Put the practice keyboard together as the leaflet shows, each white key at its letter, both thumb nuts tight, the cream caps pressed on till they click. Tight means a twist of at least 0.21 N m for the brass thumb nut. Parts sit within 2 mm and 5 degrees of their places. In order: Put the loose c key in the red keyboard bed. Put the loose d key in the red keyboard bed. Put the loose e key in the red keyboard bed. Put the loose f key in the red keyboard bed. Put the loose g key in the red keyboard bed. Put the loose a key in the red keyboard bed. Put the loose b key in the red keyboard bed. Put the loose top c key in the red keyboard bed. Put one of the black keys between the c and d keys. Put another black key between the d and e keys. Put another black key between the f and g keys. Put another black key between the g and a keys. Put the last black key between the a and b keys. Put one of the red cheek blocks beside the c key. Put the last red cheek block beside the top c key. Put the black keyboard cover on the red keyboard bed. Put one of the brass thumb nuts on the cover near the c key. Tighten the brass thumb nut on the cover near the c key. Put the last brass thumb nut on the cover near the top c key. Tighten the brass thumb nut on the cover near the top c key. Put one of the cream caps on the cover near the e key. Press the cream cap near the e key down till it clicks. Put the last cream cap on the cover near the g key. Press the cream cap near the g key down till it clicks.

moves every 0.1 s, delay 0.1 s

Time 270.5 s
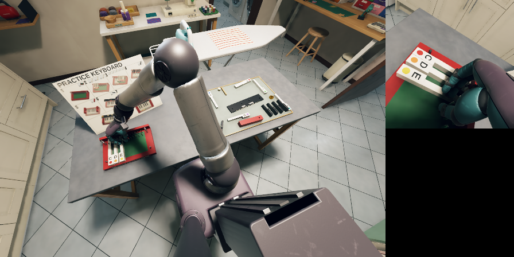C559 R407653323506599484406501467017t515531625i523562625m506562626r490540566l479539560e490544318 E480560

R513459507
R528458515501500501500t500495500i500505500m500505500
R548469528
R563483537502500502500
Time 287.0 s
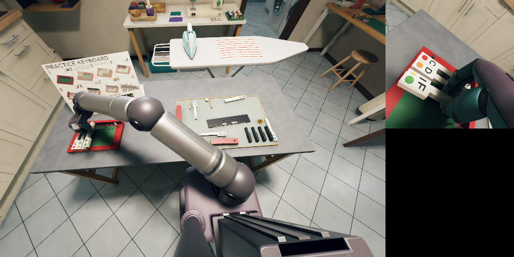C560 R360650336497600496400496494008t515535624i523559625m506558625r490543556l478542551e466574307 E496560

hold
hold
hold
R500498499
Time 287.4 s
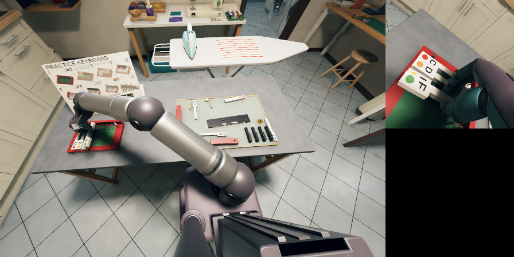C560 R360650336497600496400497494008t515535624i523558625m506559625r490543556l478542551e466574307 E496560

hold
hold
hold
R502502499500498500500
R502504499500496500500
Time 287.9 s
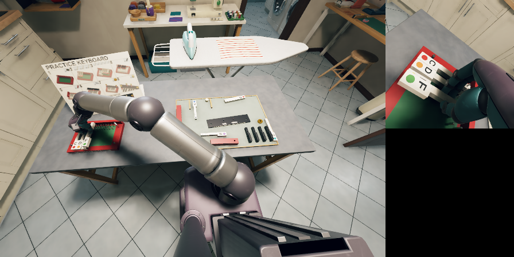C560 R360650336497600496400496494008t515535624i523558625m506558625r490543556l478542551e466574307 E496560

R502506500
R501506499501498500500
R501504499501501500500
R500502499501502500500
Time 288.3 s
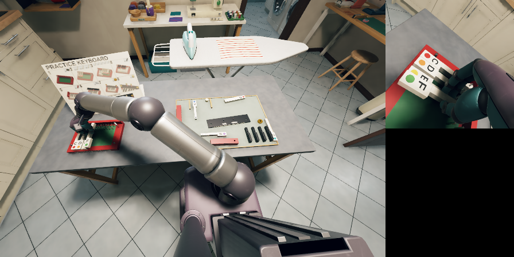C560 R360652336497600496401497491008t515535624i523559625m506558625r490543556l478542551e466575308 E496560

R500501499501503500500
R500501499501503500500
hold
Rt500508498i500496499m500496498
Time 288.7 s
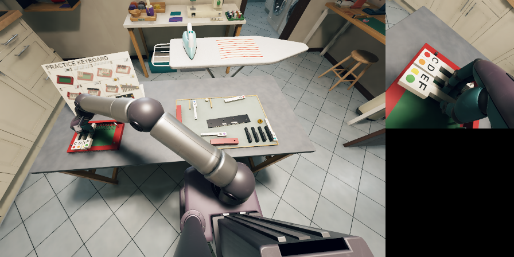C560 R360653336497600497400497493008t515535624i523558625m506558625r490543556l478542551e466575307 E496560

R501499499500501500500t500503499i500499499m500499499
R502498499500501500500t500499500i500501500m500501500
Rt500497500i500503500m500503500
R502497499500501500500
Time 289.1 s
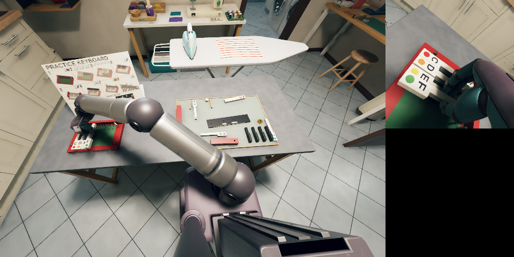C560 R360653336497600498400497495011t515534624i523560625m506559625r490543556l478542551e466574307 E496560

R501494499
R501489499m500501500r500498504l500499503
R501486499
R502485500r500498507l501498506
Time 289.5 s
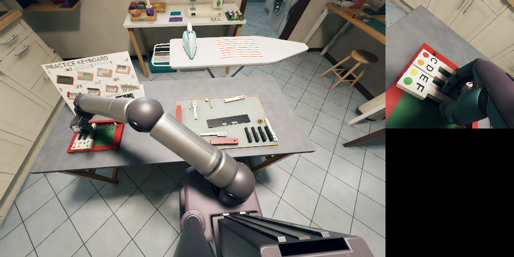C560 R360651336497600497400497496015t515532624i523562625m506561625r490543557l478542551e466574306 E496560

R504489504496500499500l500499503
R507494509492499498500r500500504l500500503
R510499514488499497500r500500502l500500502
R510502514488499497500r500500502
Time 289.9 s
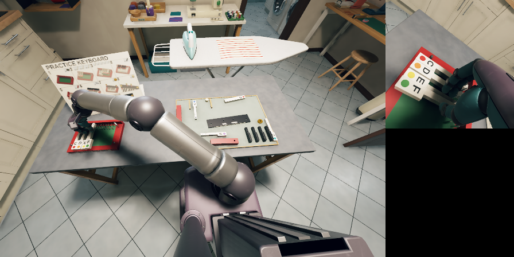C559 R361648337498600494400498496015t515532624i523562625m506562625r490541563l478540556e467574307 E496560

R508504510491500498500
R505506504r500500501l501500501
R503507500
R501507499
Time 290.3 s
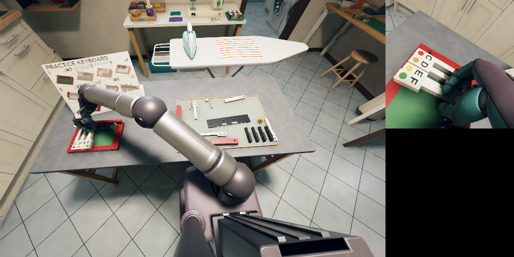C560 R364649340501599483400500495015t515532624i523562625m506562625r490541565l478540558e467579312 E496560

R501507499l500499501
R501507499
hold
hold
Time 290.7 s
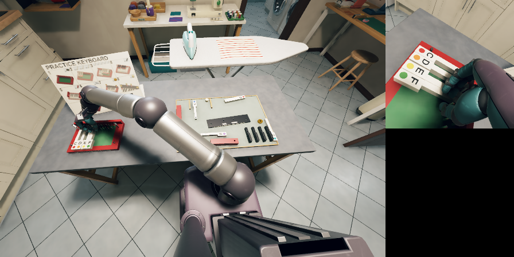C560 R363652340501598483400500495015t515532624i523562625m506562625r490540566l479539559e467580313 E496560

Rm500501500
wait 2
R501485500
R503470500m500500501
R512456501501504500500
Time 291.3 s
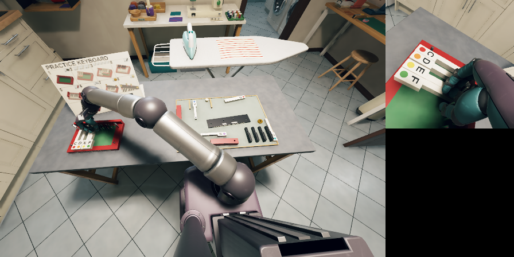C560 R364651340501598483400500495015t515532624i523562625m506563625r490540566l479539559e467579313 E496560

R525454501501509499500t500494500i501506500m500505500
R544466501501515497500e531438481
R558481501501520496500
R571494502501525495500
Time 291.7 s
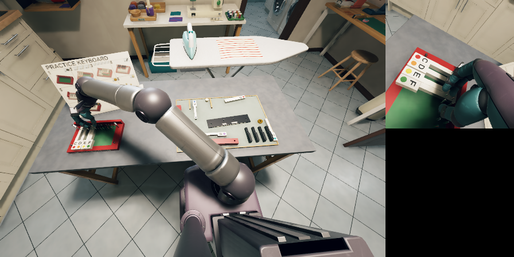C560 R370639341500599483400501503023t515528624i524566625m506566625r490540566l479539559e473567310 E496560

R580498503502528495500
R587499504502531494500
R590500504503531494500
R590500504502532494500
